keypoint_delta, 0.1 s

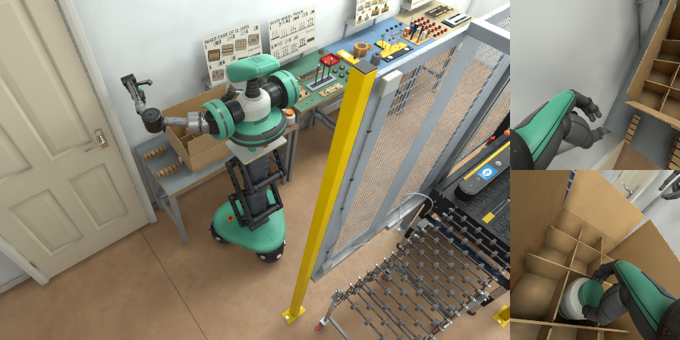R -228 1598 1697, 0 100 -1, -94 0 -35, 47, tips 16 15 124, 24 77 125, 6 77 125, -10 43 56, -22 41 51. L -642 1383 1603, 3 97 -26, 10 -26 -96, 17, tips 15 -31 124, 24 -62 125, 6 -63 125, -10 -40 66, -21 -39 59. Base. Camera 1765, 1 78 63, 100 -1 0

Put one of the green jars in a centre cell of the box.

R501531500485501495513501505t502524495i499488498m500488497r500500500l500500500 L500500500501499495500501504t500500501i500500500m501500500r500500500l501500499
